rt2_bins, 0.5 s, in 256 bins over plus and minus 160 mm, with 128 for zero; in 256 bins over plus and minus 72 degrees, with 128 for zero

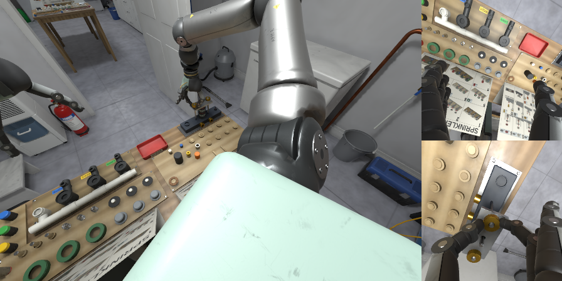R 492 -534 140, 0 0 -100, 99 16 0, 20, tips 0 -20 144, 23 84 143, 0 18 146, -23 78 145. L 556 -67 363, 0 0 -100, 0 -100 0, 126, tips 0 76 145, 23 -74 147, 0 -74 147, -23 -74 147. Camera 95 -67 622, 33 -52 -79, -84 -54 0

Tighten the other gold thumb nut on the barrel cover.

0 128 128 128 128 128 119 245 128 128 128 128 128 128 128 128 128 128 128 128 128 128 128 128 128 128 0 128 128 128 128 128 128 128 128 128 128 128 128
